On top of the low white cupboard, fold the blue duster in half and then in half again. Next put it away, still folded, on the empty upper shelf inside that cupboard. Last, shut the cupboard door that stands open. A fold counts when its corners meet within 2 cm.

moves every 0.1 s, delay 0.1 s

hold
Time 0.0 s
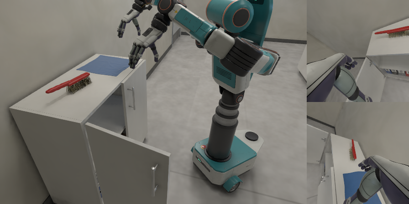C533 R468576552500600500411500454093t515490622i521603619m504605623r487605619l472601598e543552621 L491577447500600500589500546093t515510622i521397619m504395623r487394619l472398598e569556403

R501499500 L501499500
hold
Re500503499 Le499503500
R500498500e500506498 L500498500e498505501
Re500507497 Le497506501
Re500507497 Le497506501
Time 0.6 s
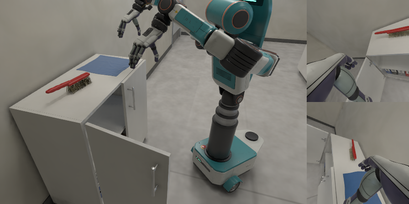C533 R468576552500600500411500454093t515490622i521603619m504605623r487605619l472601598e543553621 L491576447500600500589500546093t515510622i521397619m504395623r487394619l472398598e569557403

Re499508497 Le497507501
Re499510496 Le496508501
Re499511496 L501499501e495509502
Re499511495 Le495509502
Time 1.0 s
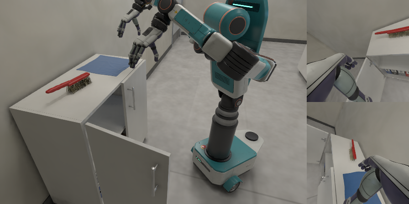C533 R468576552500600500411500454093t515490622i521603619m504605623r487605619l472601598e542557619 L491576447500600500589500546093t515510622i521397619m504395623r487394619l472398598e567560403

R501498501e499511495 Le495509502
Re499511495 Le495510502
R501499500e499511494 Le495510502
Re499512493 Le495510503
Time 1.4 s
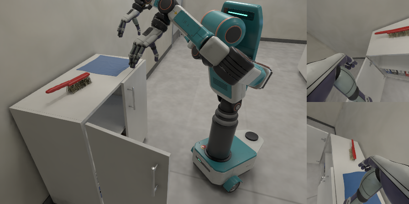C533 R468576552500600500411500454093t515490622i521603619m504605623r487605619l472601598e541562617 L491576447500600500589500546093t515510622i521397619m504395623r487394619l472398598e565565404

Re498512493 Le494511503
Re498512493 Le494510503
Re498511493 Le495510503
Re498511493 Le495510503
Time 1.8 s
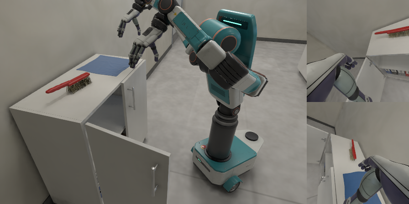C533 R468576552500600500411500454093t515490622i521603619m504605623r487605619l472601598e541567614 L491576447500600500589500546093t515510622i521397619m504395623r487394619l472398598e563569406

R500500500e498511492 L500500500e495510504
R500500500e497511492 Le495510504
Re497510493 Le496508503
Re498507495 L501500500e497506503
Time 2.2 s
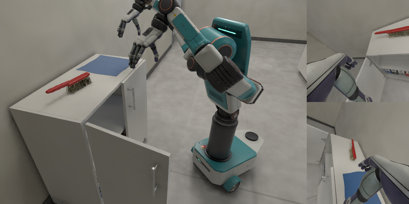C533 R468576552500600500411500454093t515490622i521603619m504605623r487605619l472601598e539572611 L491576447500600500589500546093t515510622i521397619m504395623r487394619l472398598e560574407

R501500500e499505496 Le497505502
Re499504497 L500501500
hold
hold
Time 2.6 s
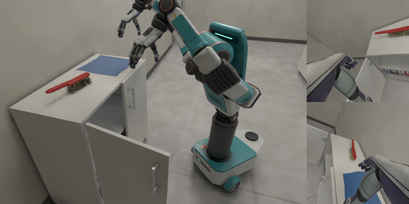C533 R468576552500600500411500454093t515490622i521603619m504605623r487605619l472601598e539575609 L491576447500600500589500546093t515510622i521397619m504395623r487394619l472398598e559576408

hold
hold
hold
L500500500
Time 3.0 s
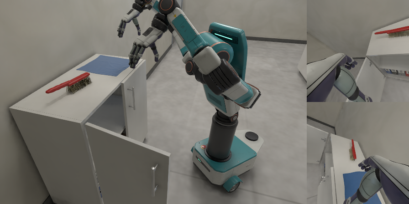C533 R468576552500600500411500454093t515490622i521603619m504605623r487605619l472601598e539575609 L491576447500600500589500546093t515510622i521397619m504395623r487394619l472398598e559576408

R499500500
R490504503499502500500
R467515511497508499500
R439531524496516498500e482504493
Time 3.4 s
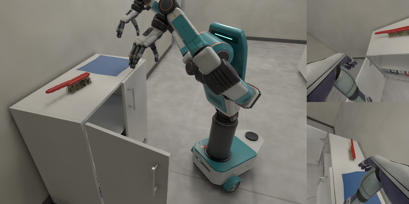C533 R464577553500600499410499457093t515490622i521603619m504605623r487605619l472601598e538575609 L491576447500600500589500546093t515510622i521397619m504395623r487394619l472398598e559576408

R420547540497521498500e477506491
R419557554500524500500e475509492
R432558561503523501500e478511494
R452547554504517502500e483509496
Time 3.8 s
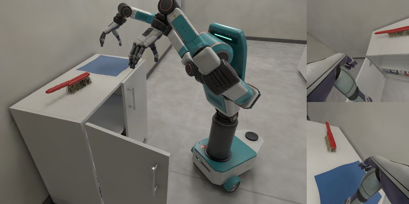C533 R431599572502600496401501488093t515490622i521603619m504605623r487605619l472602598e528578605 L491576447500600500589500546093t515510622i521397619m504395623r487394619l472398598e559576408

R474528534504510502500
R492510513
R499500502
hold
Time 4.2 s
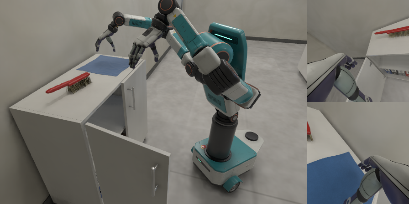C533 R421610585500600500400500500093t515490622i521603619m504605623r487605619l472602598e523580604 L491576447500600500589500546093t515510622i521397619m504395623r487394619l472398598e559576408

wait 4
R501499500
R501499500500501500500
hold
hold
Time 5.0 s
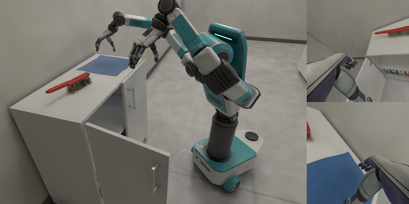C533 R421609585500600500400500501093t515490622i521603619m504605623r487605619l472602598e523580604 L491576447500600500589500546093t515510622i521397619m504395623r487394619l472398598e559576408

R501506500t500502500i500498501m500498500r500498500l500499501
R501513500t500505500i500495502m500494500r500495500l500496502
R500516501t500509500i500492502m500491500r500492500l500494503
R500515500t500510500i500491502m500490500r500490500l500493504
